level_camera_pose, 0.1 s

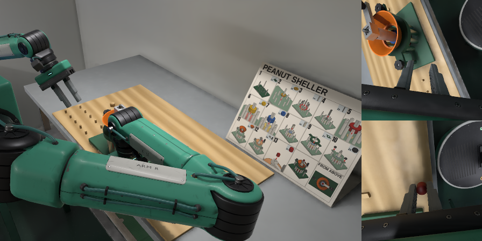R -134 682 717, 0 100 0, -76 0 -65, 19. L -346 545 954, 50 83 -23, -86 50 -6, 30. Camera 723, 1 54 84, 100 -1 0
R467670429500600500424500435019 L414636489550583477414550494030

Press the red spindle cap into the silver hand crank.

R466665429500600500424500435000 L414636488
